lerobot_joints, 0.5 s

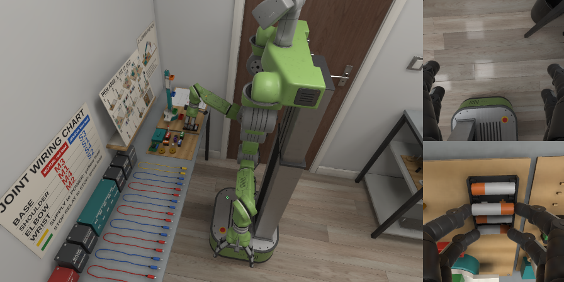R joints 12 -16 28 97 140 123 36, 440 -265 30, 18 1 -98, 1 100 1, 48, tips 18 -32 147, 18 32 147, -18 26 146, -18 -26 146. L joints 90 -30 14 122 150 102 -127, 88 490 22, 3 34 -94, 100 -9 0, 126, tips 18 74 147, 18 -74 147, -18 -74 147, -18 74 147. Torso joints 715. Base. Camera 157 902 1082, 8 -70 -71, -99 -16 4
{"right_j1.pos": 12.4, "right_j2.pos": -16.2, "right_j3.pos": 28.0, "right_j4.pos": 97.5, "right_j5.pos": 139.8, "right_j6.pos": 123.3, "right_j7.pos": 36.0, "right_grip.pos": 38, "right_thumb_x.pos": 18.4, "right_thumb_y.pos": -31.9, "right_thumb_z.pos": 147.0, "right_index_x.pos": 18.4, "right_index_y.pos": 32.4, "right_index_z.pos": 146.6, "right_middle_x.pos": -18.4, "right_middle_y.pos": 25.7, "right_middle_z.pos": 146.0, "right_ring_x.pos": -18.4, "right_ring_y.pos": -26.1, "right_ring_z.pos": 145.9, "left_j1.pos": 89.8, "left_j2.pos": -30.3, "left_j3.pos": 13.9, "left_j4.pos": 121.5, "left_j5.pos": 149.6, "left_j6.pos": 102.5, "left_j7.pos": -126.8, "left_grip.pos": 100, "left_thumb_x.pos": 18.4, "left_thumb_y.pos": 74.0, "left_thumb_z.pos": 146.6, "left_index_x.pos": 18.4, "left_index_y.pos": -74.1, "left_index_z.pos": 146.5, "left_middle_x.pos": -18.4, "left_middle_y.pos": -74.1, "left_middle_z.pos": 146.5, "left_ring_x.pos": -18.4, "left_ring_y.pos": 74.1, "left_ring_z.pos": 146.5, "t1.pos": 715.3, "forward.pos": 0.0, "left.pos": 0.0, "turn_left.pos": 0.0}

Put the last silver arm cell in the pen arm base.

{"right_j1.pos": 12.4, "right_j2.pos": -16.2, "right_j3.pos": 28.0, "right_j4.pos": 97.5, "right_j5.pos": 139.8, "right_j6.pos": 123.2, "right_j7.pos": 36.0, "right_grip.pos": 46, "right_thumb_x.pos": 18.4, "right_thumb_y.pos": -36.7, "right_thumb_z.pos": 147.0, "right_index_x.pos": 18.4, "right_index_y.pos": 36.8, "right_index_z.pos": 146.5, "right_middle_x.pos": -18.4, "right_middle_y.pos": 35.2, "right_middle_z.pos": 146.1, "right_ring_x.pos": -18.4, "right_ring_y.pos": -35.5, "right_ring_z.pos": 146.0, "left_j1.pos": 89.8, "left_j2.pos": -30.3, "left_j3.pos": 13.9, "left_j4.pos": 121.6, "left_j5.pos": 149.6, "left_j6.pos": 102.5, "left_j7.pos": -126.8, "left_grip.pos": 100, "left_thumb_x.pos": 18.4, "left_thumb_y.pos": 74.0, "left_thumb_z.pos": 146.6, "left_index_x.pos": 18.4, "left_index_y.pos": -74.1, "left_index_z.pos": 146.5, "left_middle_x.pos": -18.4, "left_middle_y.pos": -74.1, "left_middle_z.pos": 146.5, "left_ring_x.pos": -18.4, "left_ring_y.pos": 74.1, "left_ring_z.pos": 146.5, "t1.pos": 715.2, "forward.pos": 0.1, "left.pos": -0.1, "turn_left.pos": 0.0}
